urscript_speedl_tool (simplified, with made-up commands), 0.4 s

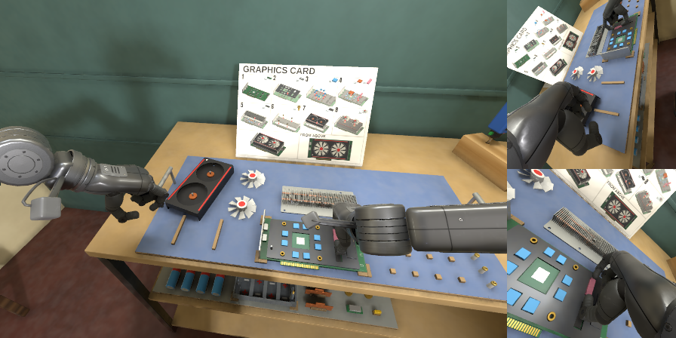R 190 501 303, 0 100 0, 16 0 99, 19, tips 17 23 107, 17 69 108, 6 44 63, -10 42 56, -22 42 50. L -233 395 297, 0 100 0, -85 0 -53, 10, tips 17 -29 107, 18 -65 108, 7 -43 74, -10 -40 66, -22 -39 60. Base. Camera 517, -1 67 74, 100 2 0

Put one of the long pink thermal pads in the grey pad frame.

right: speedl(in_tool([-0.001, -0.006, -0.001, 0.00, 0.00, 0.00]), a=5)
right: rq_move(202)
right: set_thumb([0.000, 0.000, 0.000])
right: set_index([0.000, 0.005, 0.000])
right: set_middle([0.000, 0.000, 0.000])
right: set_ring([0.000, 0.000, 0.000])
right: set_little([0.000, 0.000, 0.000])
left: speedl(in_tool([0.000, 0.000, 0.000, 0.00, 0.00, 0.00]), a=5)
left: rq_move(229)
left: set_thumb([0.000, 0.000, 0.000])
left: set_index([0.000, 0.000, 0.000])
left: set_middle([0.000, 0.000, 0.000])
left: set_ring([0.000, 0.000, 0.000])
left: set_little([0.000, 0.000, 0.000])
set_base([0.000, 0.000, 0.000])
